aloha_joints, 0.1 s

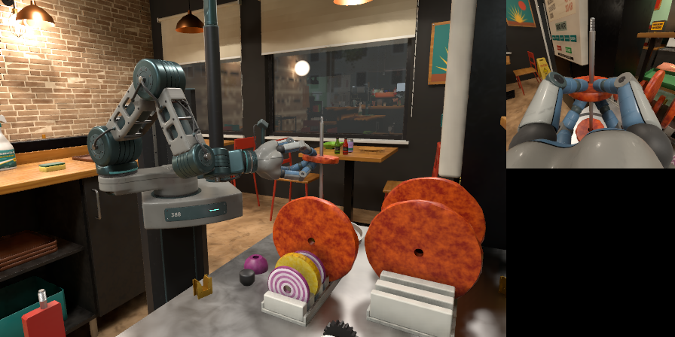R joints 80 -117 44 119 -76 -37 67, 300 342 234, 3 100 -1, 71 -3 -70, 21, tips 0 -19 154, 19 0 155, 0 21 156, -21 0 155. Torso joints 570. Base. Camera 1122 -96 382, -93 31 -19, 32 95 -3
[1.392, -2.039, 0.764, 2.077, -1.324, -0.638, 1.165, 0.13, 0.000, -0.019, 0.154, 0.019, 0.000, 0.155, 0.000, 0.021, 0.156, -0.021, 0.000, 0.155, 0.570, 0.000, 0.000, 0.000]

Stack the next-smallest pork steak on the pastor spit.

[1.410, -2.050, 0.993, 1.983, -1.398, -0.650, 1.022, 0.04, 0.000, 0.002, 0.143, -0.017, 0.002, 0.130, -0.002, -0.020, 0.123, 0.019, 0.002, 0.123, 0.571, 0.000, 0.000, 0.000]
